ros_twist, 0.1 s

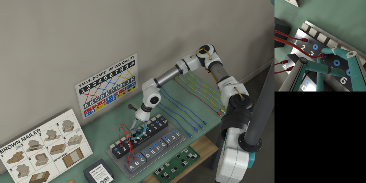R 537 -180 72, 29 41 -87, -49 -71 -50, 37, tips 0 53 155, 10 5 200, -9 4 199. Base. Camera 153 752 1565, 23 -63 -74, -95 -32 -2

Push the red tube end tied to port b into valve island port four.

twist: {linear: {x: 0.000, y: -0.003, z: -0.005}, angular: {x: 0.00, y: 0.00, z: 0.00}}
gripper: {position: 0.022}
thumb: {thumb_x: 0.000, thumb_y: 0.000, thumb_z: 0.000}
index: {index_x: 0.000, index_y: 0.000, index_z: 0.000}
middle: {middle_x: 0.000, middle_y: 0.000, middle_z: 0.000}
cmd_vel: {linear: {x: 0.000, y: 0.000}, angular: {z: 0.00}}
